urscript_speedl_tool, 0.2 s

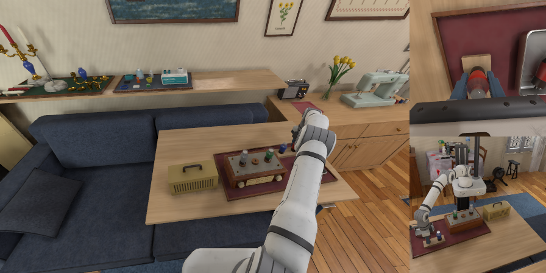R 538 688 687, 0 100 0, 19 0 -98, 35. Base. Head 0 41. Camera 745, 0 66 75, 100 0 0

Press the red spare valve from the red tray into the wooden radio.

speedl(in_tool([-0.001, 0.003, -0.079, 0.00, 0.00, 0.00]), a=5)
rq_move(187)
set_base([0.000, 0.000, 0.00])
set_head([0.00, 0.00])
